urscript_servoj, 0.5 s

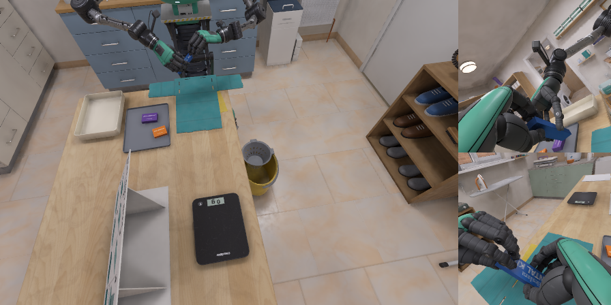R joints 60 53 -71 110 81 -36 49, 466 -20 1047, -22 68 -70, 96 27 -4, 25, tips 15 28 124, 20 67 125, 4 68 124, -13 67 121, -28 66 109. L joints 18 35 -24 110 106 -42 -60, 456 19 1081, 27 -72 -64, -22 60 -77, 9, tips 15 -33 125, 21 -57 126, 4 -56 126, -12 -50 122, -27 -52 109. Torso joints 356. Base. Camera 1391 65 1657, -55 6 -83, 14 99 -2
servoj([1.0557, 0.9258, -1.2324, 1.9128, 1.4071, -0.6323, 0.8590]) # right
rq_move(189) # right
set_thumb([0.015, 0.028, 0.124]) # right
set_index([0.020, 0.067, 0.125]) # right
set_middle([0.004, 0.068, 0.124]) # right
set_ring([-0.013, 0.067, 0.121]) # right
set_little([-0.028, 0.066, 0.109]) # right
servoj([0.3120, 0.6169, -0.4168, 1.9193, 1.8417, -0.7362, -1.0552]) # left
rq_move(230) # left
set_thumb([0.015, -0.033, 0.125]) # left
set_index([0.021, -0.057, 0.126]) # left
set_middle([0.004, -0.056, 0.126]) # left
set_ring([-0.012, -0.050, 0.122]) # left
set_little([-0.027, -0.052, 0.109]) # left
set_torso([0.356])
set_base([0.000, 0.000, 0.0000])

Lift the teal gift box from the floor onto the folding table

servoj([1.0559, 0.9256, -1.2324, 1.9127, 1.4058, -0.6331, 0.8613]) # right
rq_move(230) # right
set_thumb([0.017, 0.048, 0.118]) # right
set_index([0.020, 0.056, 0.122]) # right
set_middle([0.005, 0.065, 0.123]) # right
set_ring([-0.013, 0.064, 0.121]) # right
set_little([-0.028, 0.065, 0.109]) # right
rq_move(204) # left
set_thumb([0.015, -0.027, 0.125]) # left
set_index([0.021, -0.063, 0.126]) # left
set_middle([0.004, -0.062, 0.126]) # left
set_ring([-0.012, -0.057, 0.122]) # left
set_little([-0.027, -0.059, 0.109]) # left
set_base([0.000, 0.000, 0.0001])
